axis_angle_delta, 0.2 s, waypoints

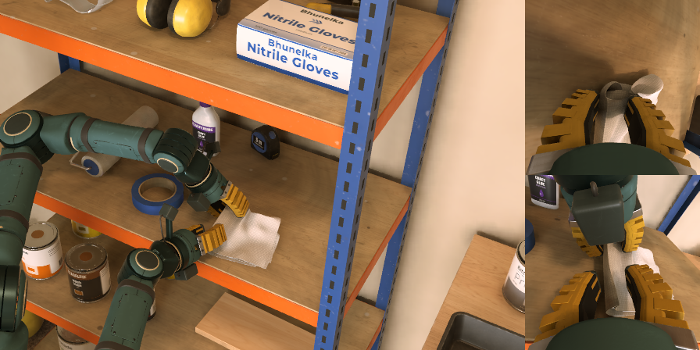R 293 531 985, 14 97 -22, 89 -2 46, 32. L 296 614 988, 43 35 -83, 89 -2 46, 32. Camera 859 -380 2006, -35 70 -63, 88 47 4

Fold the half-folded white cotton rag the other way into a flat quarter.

right position: -0.3 0.0 0.0; rotation: 0.15 0.99 -0.01 0.5; gripper: 4.0
left position: -0.2 -0.1 0.0; rotation: 0.15 0.99 0.00 1.0; gripper: 4.0
